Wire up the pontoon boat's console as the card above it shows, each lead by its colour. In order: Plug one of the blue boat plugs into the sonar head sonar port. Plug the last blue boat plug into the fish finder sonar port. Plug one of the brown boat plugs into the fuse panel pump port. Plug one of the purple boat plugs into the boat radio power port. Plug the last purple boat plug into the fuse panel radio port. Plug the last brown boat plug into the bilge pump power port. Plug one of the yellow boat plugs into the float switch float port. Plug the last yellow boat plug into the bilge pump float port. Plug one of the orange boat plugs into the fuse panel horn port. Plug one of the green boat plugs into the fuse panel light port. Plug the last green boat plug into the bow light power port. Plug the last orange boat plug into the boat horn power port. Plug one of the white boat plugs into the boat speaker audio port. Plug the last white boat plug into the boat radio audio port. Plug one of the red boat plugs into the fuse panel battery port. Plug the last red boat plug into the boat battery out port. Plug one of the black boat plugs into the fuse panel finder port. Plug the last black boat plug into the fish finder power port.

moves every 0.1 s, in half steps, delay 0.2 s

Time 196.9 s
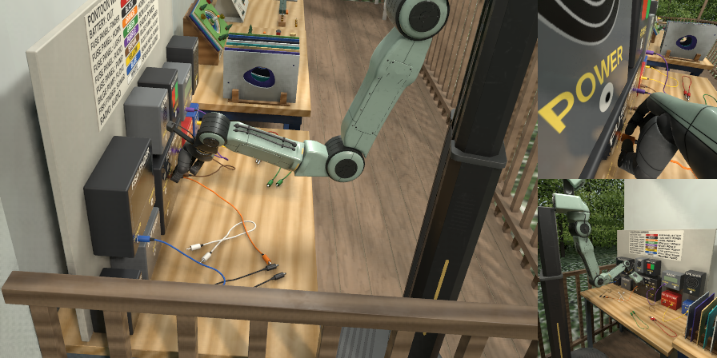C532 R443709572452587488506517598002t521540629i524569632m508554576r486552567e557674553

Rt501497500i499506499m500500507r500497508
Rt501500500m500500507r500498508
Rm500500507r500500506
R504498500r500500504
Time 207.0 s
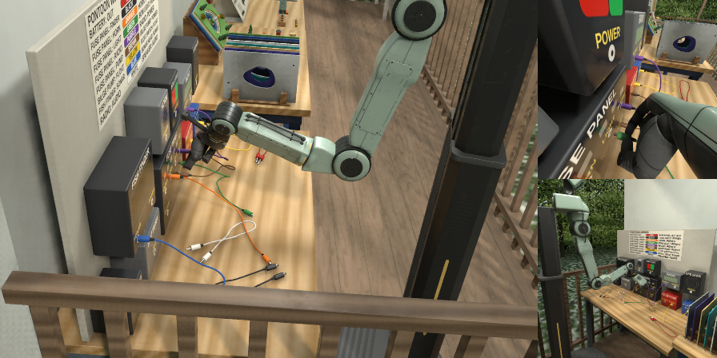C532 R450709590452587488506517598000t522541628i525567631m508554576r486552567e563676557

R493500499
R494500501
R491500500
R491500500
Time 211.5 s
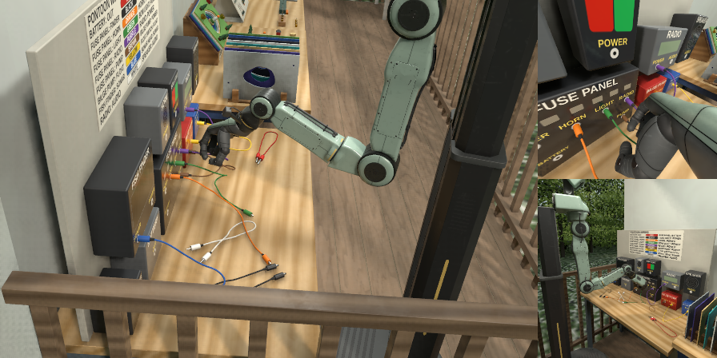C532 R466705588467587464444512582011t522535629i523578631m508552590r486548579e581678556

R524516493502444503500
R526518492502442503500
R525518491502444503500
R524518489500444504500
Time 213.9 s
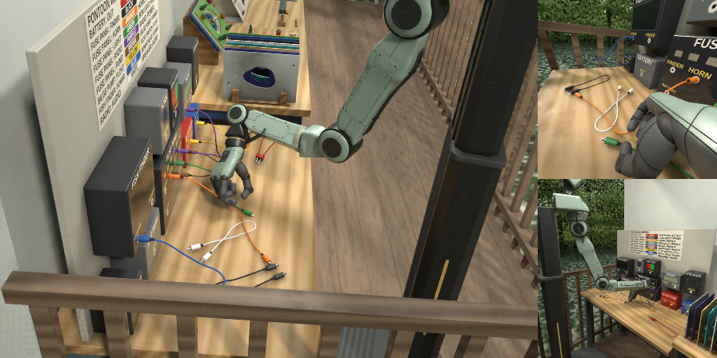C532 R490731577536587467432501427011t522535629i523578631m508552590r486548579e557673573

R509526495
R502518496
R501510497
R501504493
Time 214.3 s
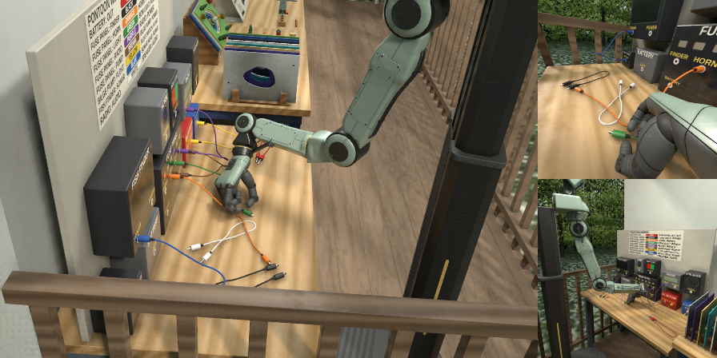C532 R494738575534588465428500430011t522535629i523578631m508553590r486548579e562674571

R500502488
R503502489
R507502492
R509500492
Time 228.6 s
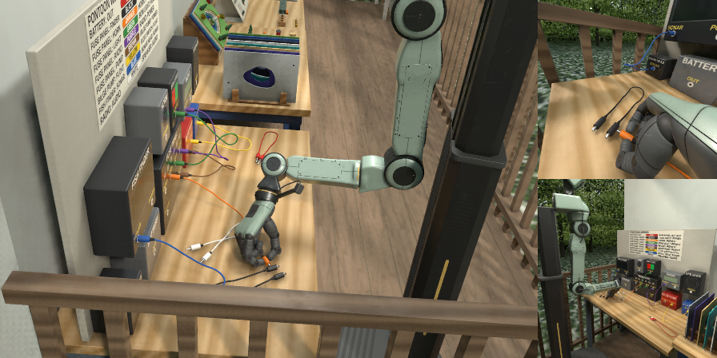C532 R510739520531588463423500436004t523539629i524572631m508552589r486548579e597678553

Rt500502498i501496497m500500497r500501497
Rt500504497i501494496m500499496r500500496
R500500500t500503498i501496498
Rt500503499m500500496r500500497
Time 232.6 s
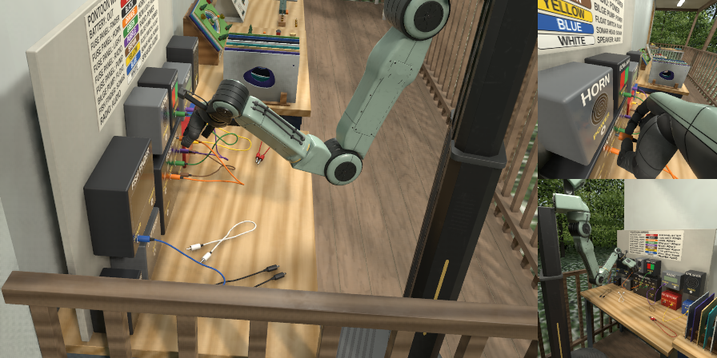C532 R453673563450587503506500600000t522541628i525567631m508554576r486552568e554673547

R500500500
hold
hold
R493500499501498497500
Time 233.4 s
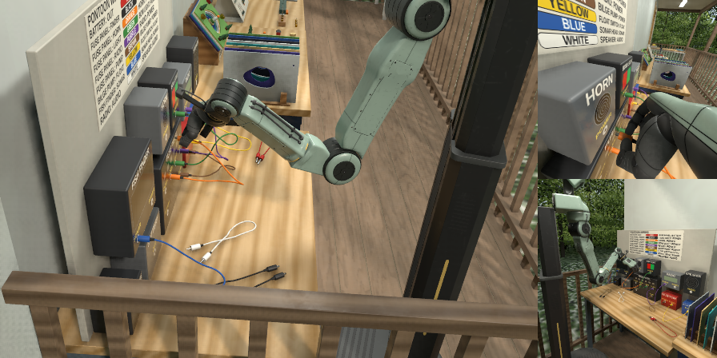C532 R451673563452588502504500600001t523540629i524567631m508554577r486551567e552672547

R489498501
R493500499
R493500499
R493500499
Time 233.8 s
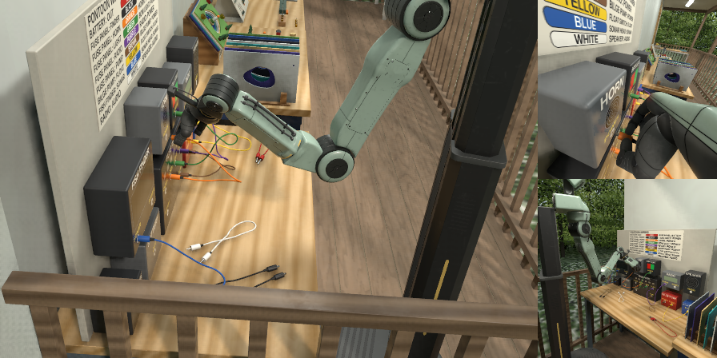C532 R448673563454589500501500600001t523540629i524567631m508554577r486551567e548671547

R493500499
R491500500
R491500500
R493500499t501505498i501495497
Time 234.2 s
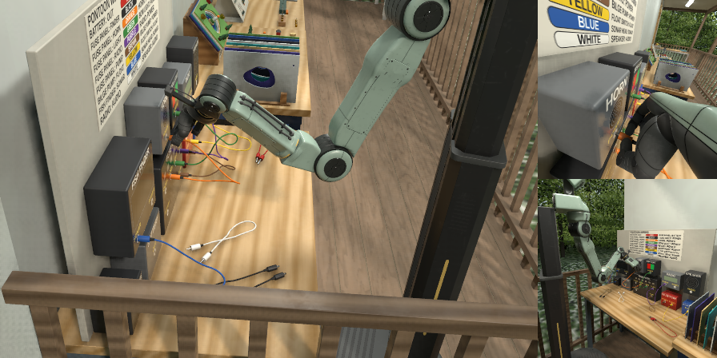C532 R446673563454589501502500600001t523541629i525567631m508554577r486551567e547671546

Rt501506497i501494496m500500499
Rt501507497i501493496
Rt502508496i502492495
Rt502509496i502491495r500501500
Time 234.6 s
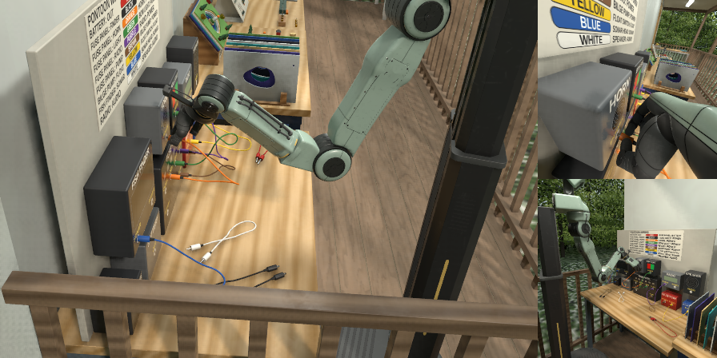C532 R446673563454589501502500600001t523540629i525567631m508554577r486551567e546670546

Rt502512495i502489494
R497500499502502499500t502518491i503483489m500500501r500500501
R496498500502506499500t503521489i504481487
R494498501500506500500i504480487
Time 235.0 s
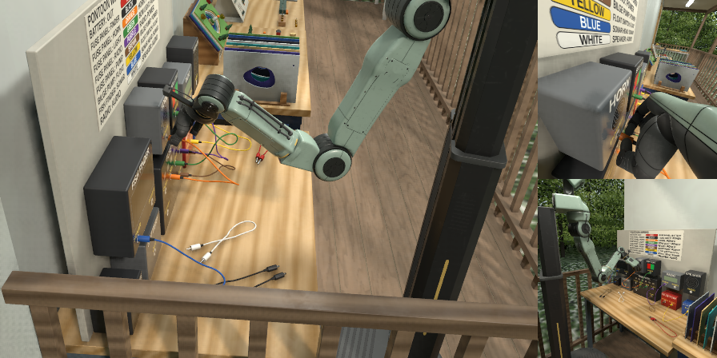C532 R446673563454589501502500600001t523541629i525567631m508554576r486552567e546670546

R489496501i504480487m500500499r500500499
R485496502t503521488
R483496503
R480496502
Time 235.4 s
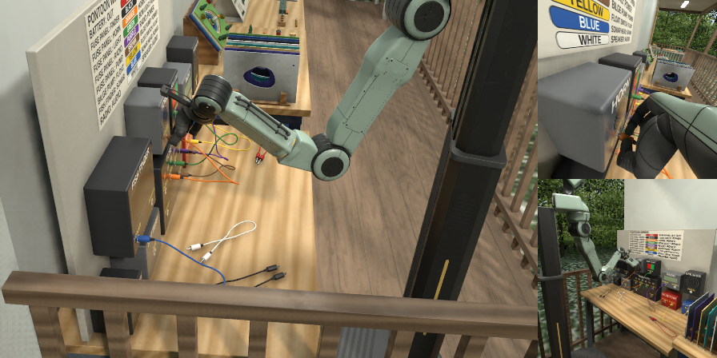C532 R445673564455589502505500600000t522541629i525567631m508554577r486551568e545670546

R480498502
R485500502
hold
hold
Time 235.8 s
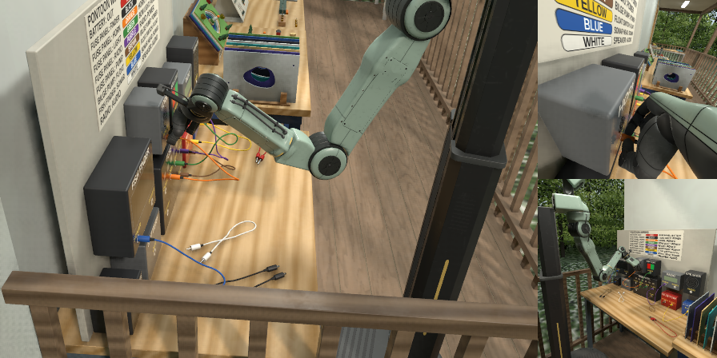C532 R443673564455589502505500600000t520541629i524567632m508554576r486551567e543669546

R494500501
R500500500t505516493i503484490
Rt502505498i501494497
Rt499500500i499500500
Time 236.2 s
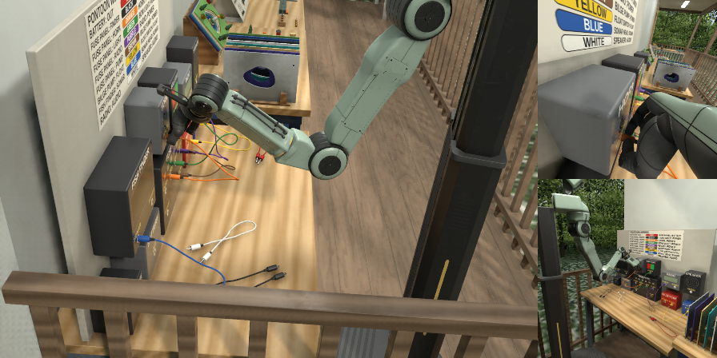C532 R443672564454589502505500600000t520542629i524567632m508554576r486551567e543669546

Rt499499500i499501500
Rt499499500i499502500
Rt500498500i500502500
Rt500496500i499504500
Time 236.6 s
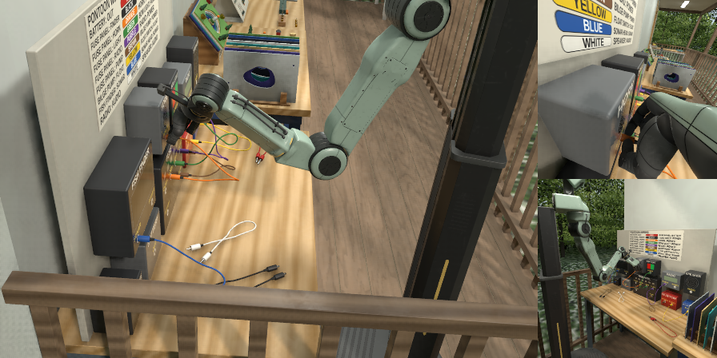C532 R443672564454589502505500600001t520541629i524567632m508554576r486551567e543669546

Rt501492500i499508499m500499504r500499503
Rt502492500i499509499m500499507r500499506
Rt502496500i499506499m500500507r500499506
R504498500t502500500m500500507r500499507
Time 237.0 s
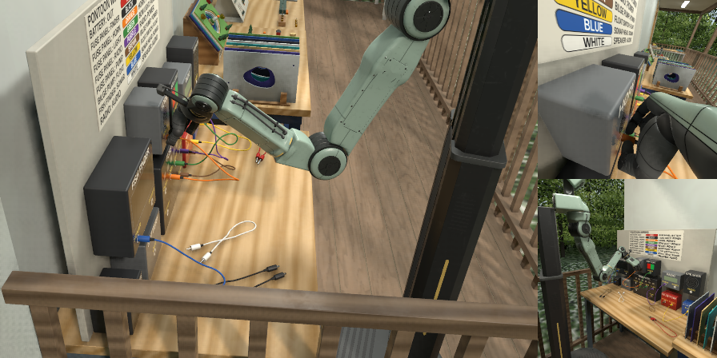C532 R443672564454589502505500600007t520537629i524572632m508554576r486551568e543669546

R524488498t501503500m499500507r500499506
R546476492r500498505
R564470482500492500500r500499503
R573470470500480500500m500500502
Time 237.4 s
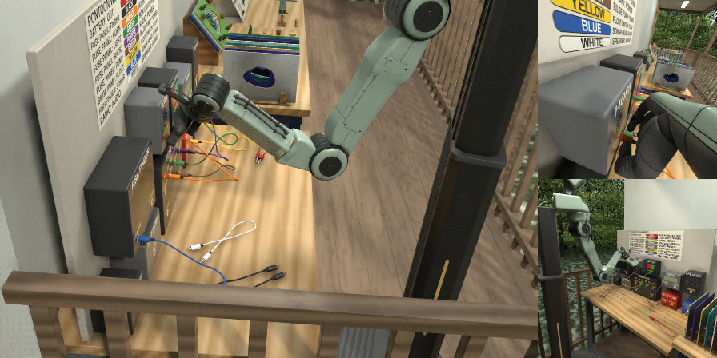C532 R445671564454589502505500600013t522533629i523578631m508553586r486549576e545670546

R573474447500470500500r500500501
R570482425500462500500
R561498410500458500500
R551518404500458500500
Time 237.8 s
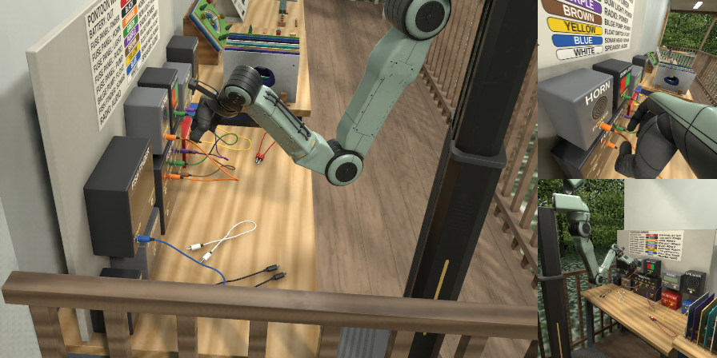C532 R459666558454589498494500600011t522535629i523578631m508553589r486548579e555674545

R541550419498458501500
R528580440497456499500
R513602467497456499500
R503614489498458501500
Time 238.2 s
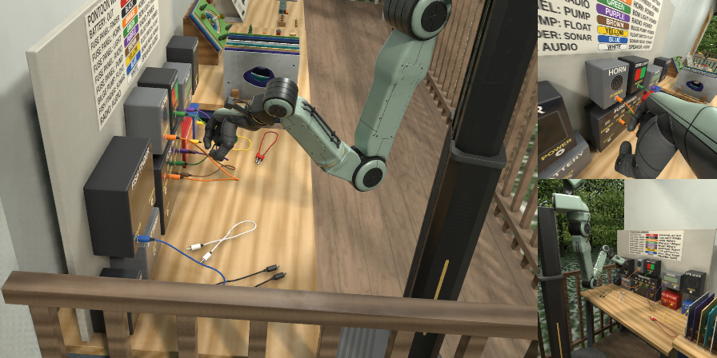C532 R472669536456588483461499592011t522535629i523578631m508553590r486548580e572677548

R500620500497458502500
R498618501497458502500
R490602499498460508500
R482588497496464514500
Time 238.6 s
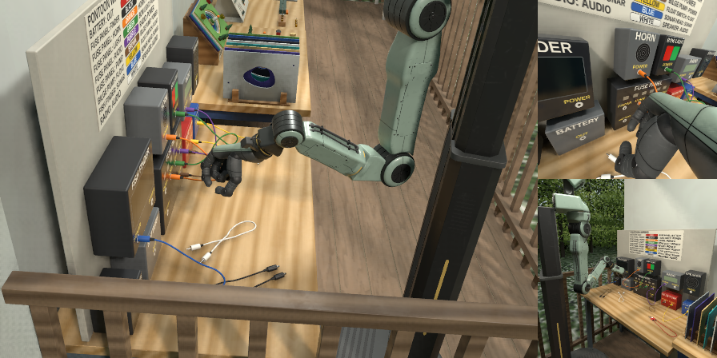C532 R474694531465589469433500574011t522535629i523578631m508553590r486548580e592678557

R483578498498468513500
R492576502499472507500
R506570503499480498500
R518562503501490490500
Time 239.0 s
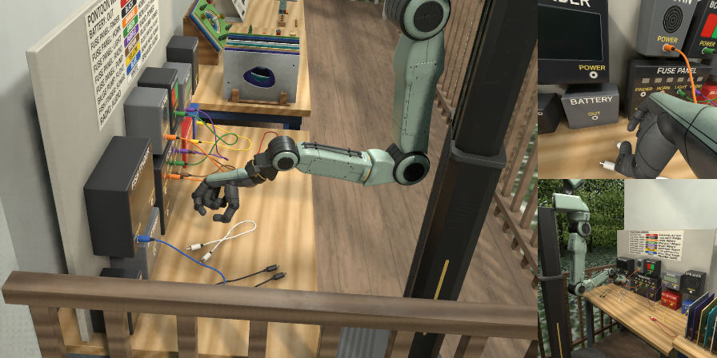C532 R471714530470586459415496552011t522535629i523578631m508553590r486548580e600677557

R515542503502496492500
R508522502500498496500
hold
hold
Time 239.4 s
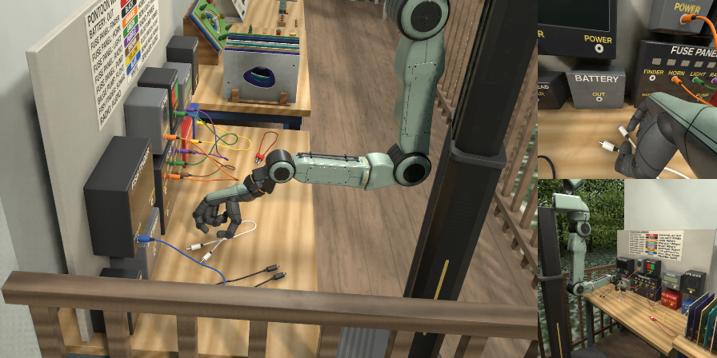C532 R474726530478587456410499543011t522535629i523578631m508553590r486548580e601677556

R500500500
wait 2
R495512487
R489526472502500499500
R486530467
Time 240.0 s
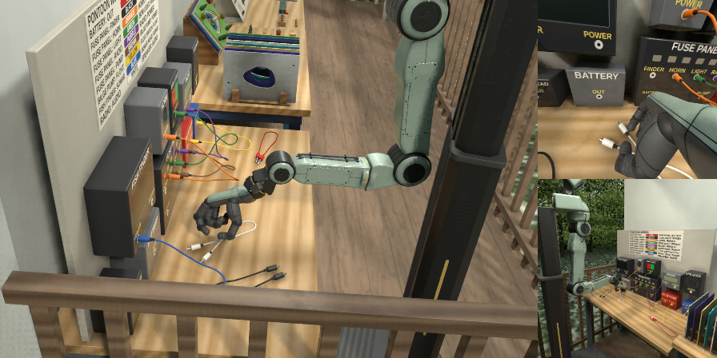C532 R474728530479587456409500542011t522535629i523578631m508553590r486548580e601677556

R484530468
R489528476
R496524489
R498518497
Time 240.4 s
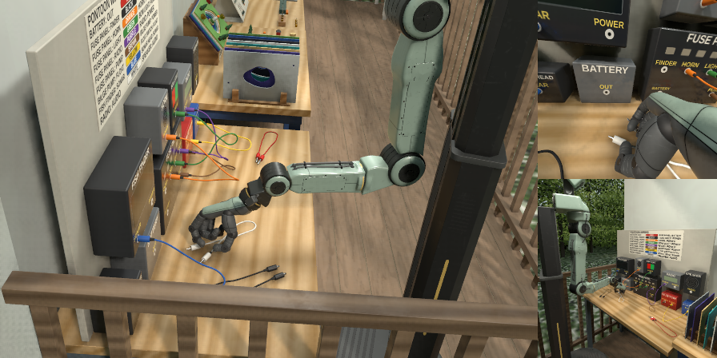C532 R472733525480588457409500542011t522535629i523578631m508553590r486548580e596678556

R499512498i500498500
R499506498t500504500i501495500
R502508499i501495500
Rt500504500i501494500
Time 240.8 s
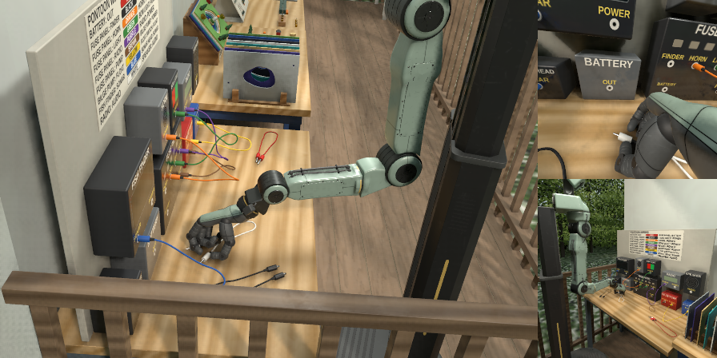C532 R471738522479588457409500542011t522535629i523578631m508553590r486548580e595678556

R502510499i501494500
Ri500495500
Rt500501500i501494500
Rt500503500i500494500
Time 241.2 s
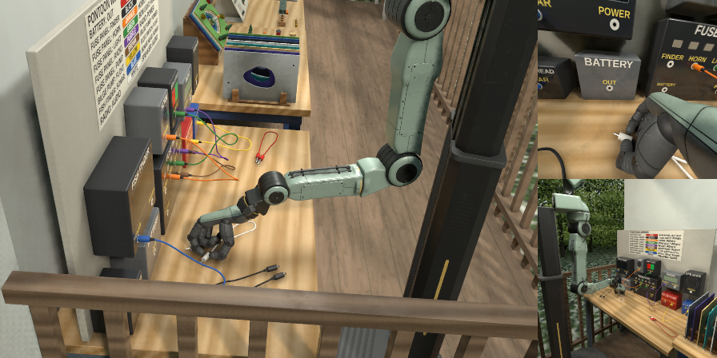C532 R470738522479588457409499542004t522539629i524571631m508553590r486548580e595678556

Rt500504500i500497500
Rt500503499i500497498
Rt500506497i501494496m500500497r500500497
Ri501493496m500500496r500500496
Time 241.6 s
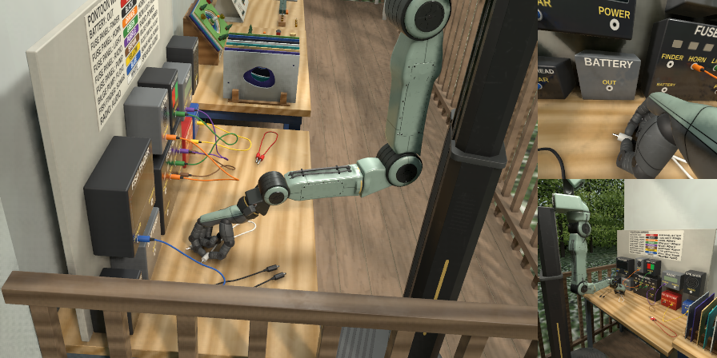C532 R470738522479588457409499542000t522540629i524567632m508553590r486548580e595678556

Rt501507497i502492496
Rt501508497m500500496r500500496
Rm500500496
Rr500500497
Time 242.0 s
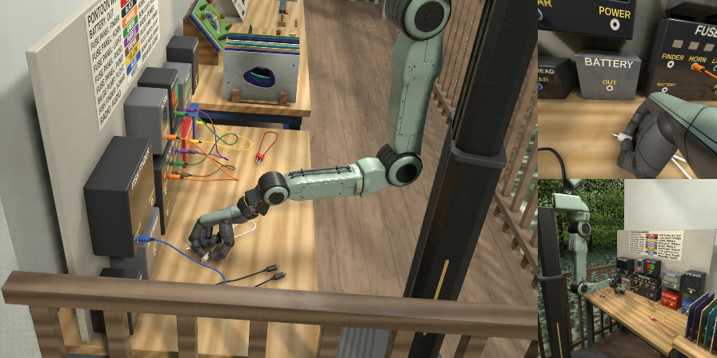C532 R470738522479588457409499542000t522541629i524567632m508553586r486548576e595678556

Rm501500496r500501497
hold
Rm501500496r500501497
hold
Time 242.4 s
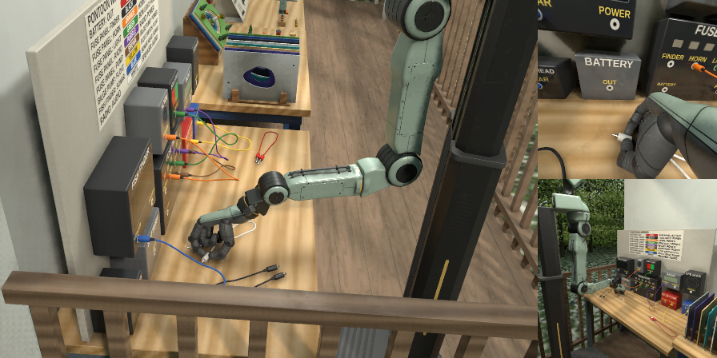C532 R470738522479588457409499542000t522541629i525567632m508553582r486548573e595678556

Rm500501497r500501497
hold
hold
Rm500501499r500502499
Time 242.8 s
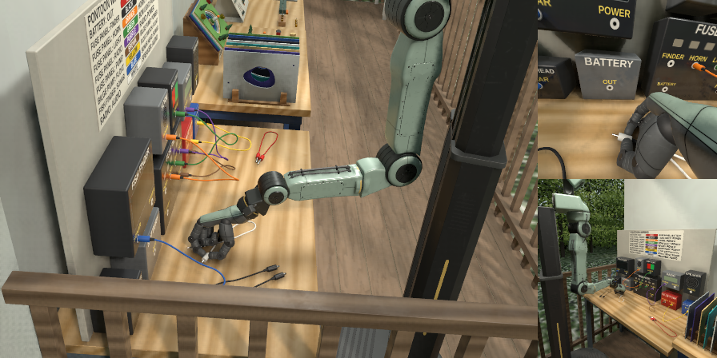C532 R470738522479588457409499542000t522541629i525567632m509553577r486550569e595678556

R502504499t501508496i501491495
R502492499t501509496i501490495
R503474501i501490494
R502450503i501491495
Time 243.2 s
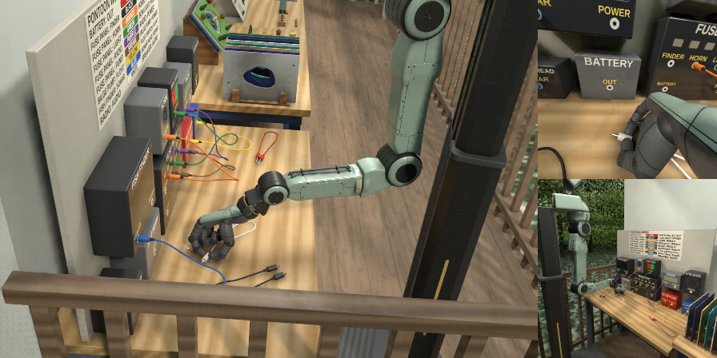C532 R470738522479588457409499542000t522541629i525567632m508554576r486551568e595678556

R504432511t500506497i501493496
R505408520t500505498i501494497
R506392527t501506497i502493496
R508388530t501507497i502492496
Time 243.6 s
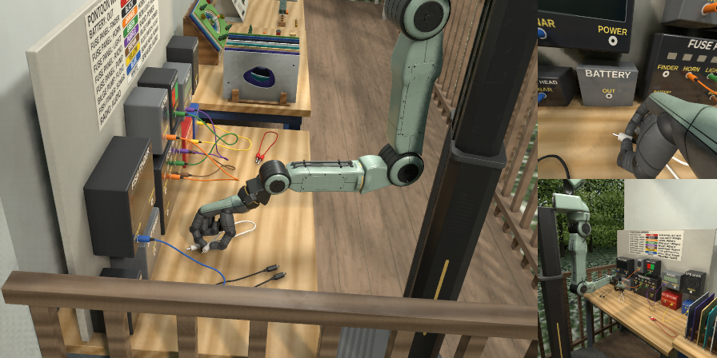C532 R471728523480588457409500542001t522541629i524567632m508554576r486552567e596678557

R508388534t501508496i502491495
R507384537t501509496
R507380537t501510495i501490494
R506380538
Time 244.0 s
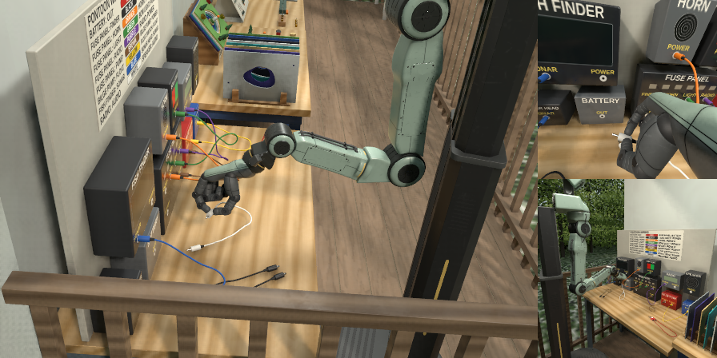C532 R473704530479588457410500543001t522541629i525567632m508554576r486552567e597678556

R505382536
R507382537
R508386539
R507394540500500496500
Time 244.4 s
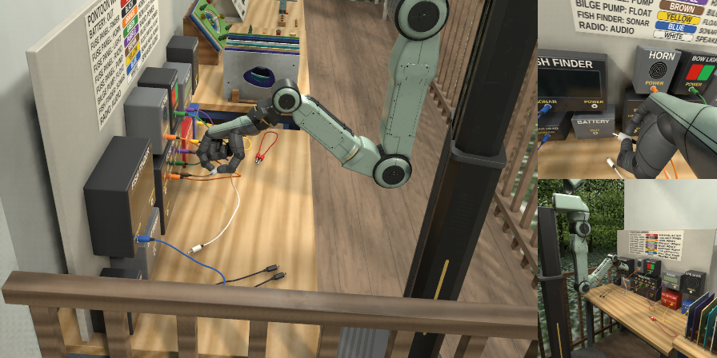C532 R475677538479588456410499543001t522541629i524567632m508554576r486552567e587678554

R504402539496500493500
R496410546486502496500
R490418554474508503500
R492424560466510508500
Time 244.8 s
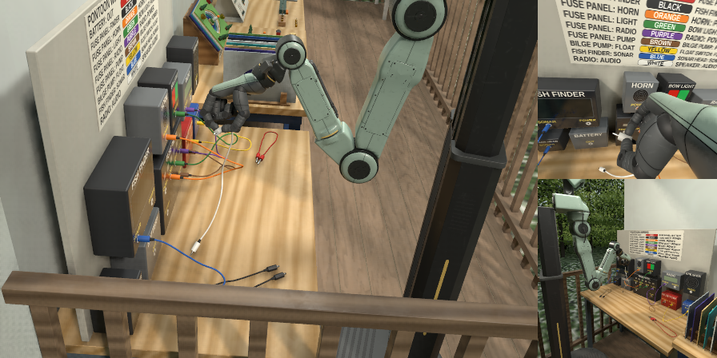C532 R477653547480587455410502543001t522541629i524567632m508554576r486552567e565676557

R505430562466508510500t501510496
R517434562468506509500t501509496i502491495
R524442567475504509500
R535450577488502511500i502490494
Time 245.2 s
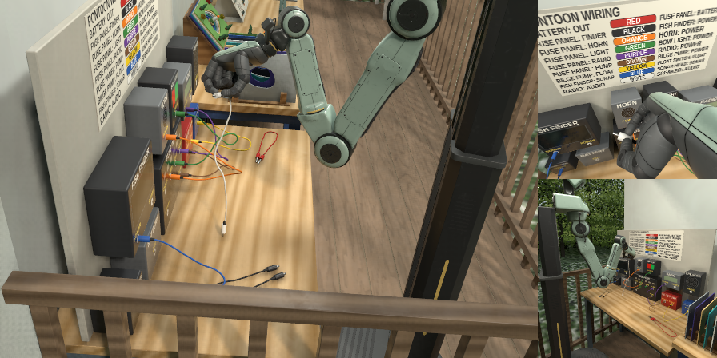C532 R475636559473574438412507548001t522541629i524567632m508554576r486552567e553672568

R542460586503500514500t501510496
R547478598522498515500
R543496607537500513500
R529512608544510509500
